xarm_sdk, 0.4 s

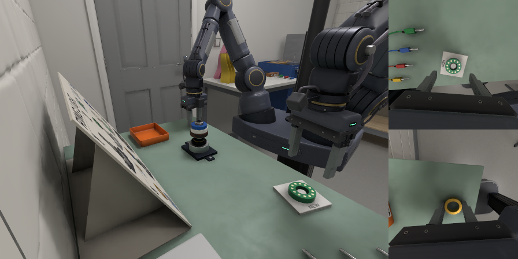R 322 -291 894, -1 0 -100, -100 0 1, 41. L 442 203 984, -1 0 -100, -35 -94 0, 79. Base. Camera 875 302 1223, -62 -67 -41, -73 68 0
right.set_servo_cartesian([322.2, -291.3, 893.7, 179.7, 0.0, -90.1])
right.set_gripper_position(315)
left.set_servo_cartesian([442.3, 202.8, 983.5, 180.0, 0.3, -20.2])
left.set_gripper_position(610)
base.move(0.0, 0.0, 0.0)

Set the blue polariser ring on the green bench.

right.set_servo_cartesian([321.9, -291.3, 893.5, 179.7, 0.0, -90.1])
right.set_gripper_position(485)
left.set_servo_cartesian([442.4, 202.9, 983.4, 180.0, 0.3, -20.2])
base.move(0.1, 0.0, 0.0)
